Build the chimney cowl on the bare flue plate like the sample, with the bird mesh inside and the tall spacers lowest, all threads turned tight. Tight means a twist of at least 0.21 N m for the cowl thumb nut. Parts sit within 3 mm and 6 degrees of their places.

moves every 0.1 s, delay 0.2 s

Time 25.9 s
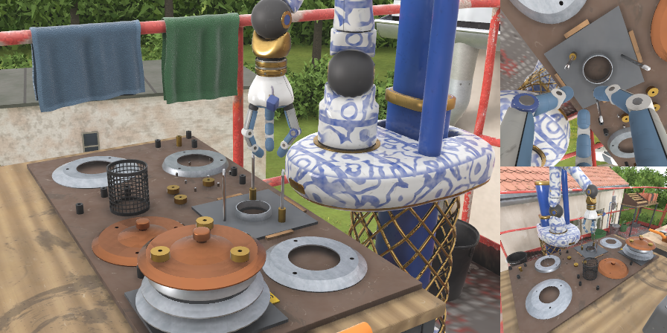C521 R507602536500600500414501550031t500476647i520512647m480512647e551493589

R473504544
R474507544
R475510545
R476511545
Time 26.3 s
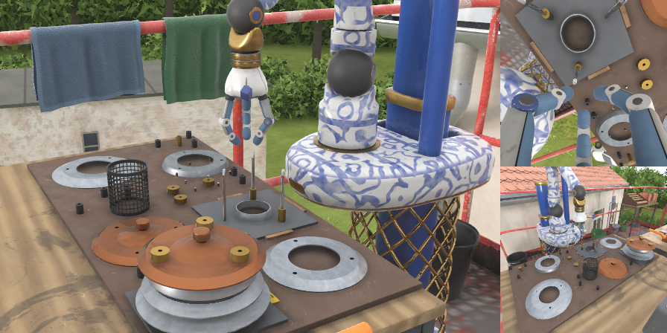C521 R495602556501600499414501550031t500476647i520512647m480512647e550493595

R476510545500500501500
R476510545
R476510545
R475510545
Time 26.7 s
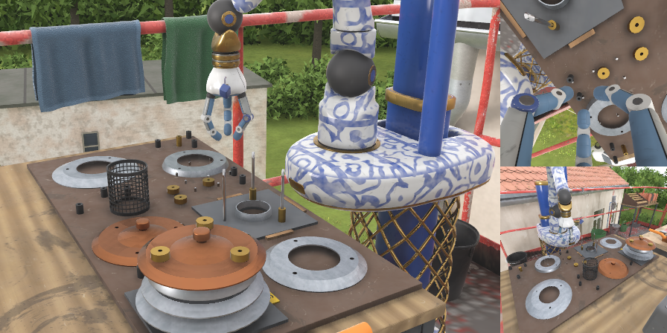C521 R484607576501600499414501550031t500476647i520512647m480512647e547493593

R476510546
R476510546
R476510545
R476510545
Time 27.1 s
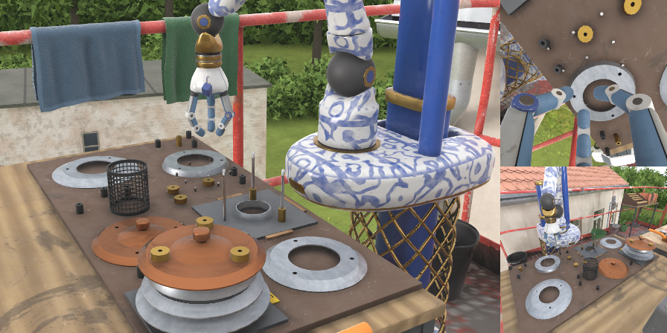C521 R474611597501600499414501550031t500476647i520512647m480512647e536496587

R476509545
R476509546e464517506
R476509545501500501500
R477509544
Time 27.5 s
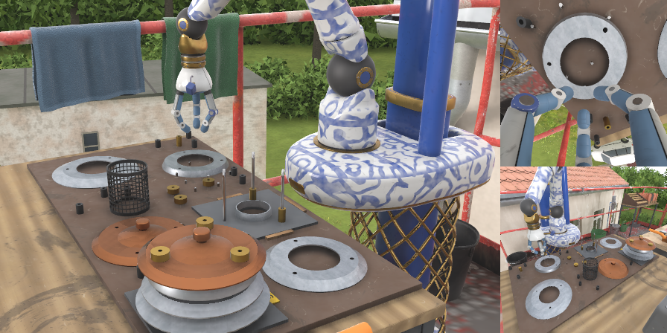C521 R465615615501600499414501550031t500476647i520512647m480512647e519502587

R480509541
R483510533
R488511523
R494511511
